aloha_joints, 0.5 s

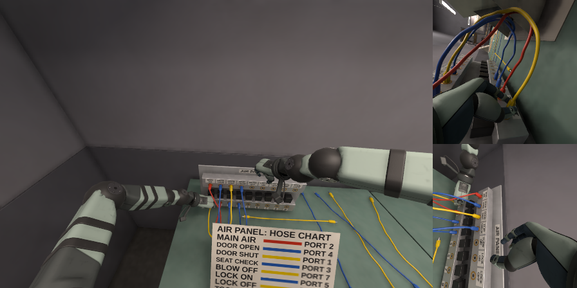R joints 145 31 41 116 32 4 -59, 532 -130 1178, 28 -20 -94, 70 71 6, 17, tips 13 19 105, 13 60 105, 5 37 62, -9 34 55. L joints 89 28 40 78 -11 -13 -122, 567 88 892, 41 -12 -90, -1 99 -14, 3, tips 14 -28 105, 13 -49 105, 5 -38 53, -8 -36 47. Torso joints 847. Base. Camera 143 9 1598, 81 9 -58, 11 -99 0
[1.555, 0.482, 0.693, 1.362, -0.199, -0.222, -2.122, 0.04, 0.014, -0.028, 0.105, 0.013, -0.049, 0.105, 0.005, -0.038, 0.053, -0.008, -0.036, 0.047, 2.527, 0.542, 0.713, 2.033, 0.550, 0.074, -1.031, 0.21, 0.013, 0.019, 0.105, 0.013, 0.060, 0.105, 0.005, 0.037, 0.062, -0.009, 0.034, 0.055, 0.847, 0.000, 0.000, 0.000]

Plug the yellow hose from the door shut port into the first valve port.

[1.554, 0.504, 0.677, 1.423, -0.257, -0.119, -2.199, 0.00, 0.014, -0.040, 0.102, 0.015, -0.038, 0.102, 0.005, -0.038, 0.053, -0.008, -0.036, 0.047, 2.526, 0.541, 0.713, 2.032, 0.550, 0.074, -1.031, 0.20, 0.013, 0.019, 0.105, 0.013, 0.060, 0.105, 0.005, 0.037, 0.062, -0.009, 0.034, 0.055, 0.848, 0.000, 0.000, 0.000]
